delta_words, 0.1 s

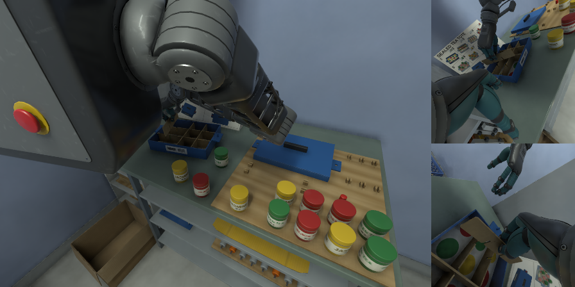R -224 421 776, 4 92 38, -97 -6 25, 0, tips 14 40 124, 24 50 125, 9 53 125, -10 43 56. L -438 418 679, 0 100 0, -86 0 -50, 96, tips 15 12 123, 21 -106 124, 4 -106 125, -13 -107 122. Base. Camera 532, -3 59 81, 100 5 0

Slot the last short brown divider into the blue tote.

R down 8 away 1 tipaway 0t505528487i496487494m495485491r500500500 L right 0 tipaway 0 B500500500
